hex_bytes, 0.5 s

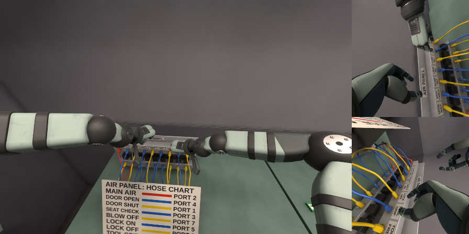R 9 485 384, 4 88 48, -96 -10 26, 17, tips 12 18 104, 13 60 105, 5 36 62, -8 34 55. L -131 390 371, -28 88 38, -71 8 -70, 17, tips 12 -19 105, 13 -60 105, 5 -36 62, -8 -34 55. Base. Camera 1594, 0 58 82, 100 0 0

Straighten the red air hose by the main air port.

76B5F469F8F58169DECB0800800800800800800800800800800800800800800800800800800C88800800800800800800800800800800800800800800800
